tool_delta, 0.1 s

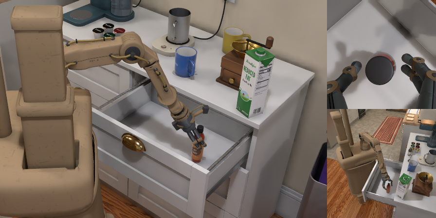R 178 1039 1300, 53 84 11, 20 0 -98, 59, tips 0 -37 122, 10 36 123, -10 37 123. Camera 1738, 3 58 82, 100 -5 0

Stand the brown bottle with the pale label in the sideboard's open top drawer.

R508500486500500500501t500500500i500500500m500501500
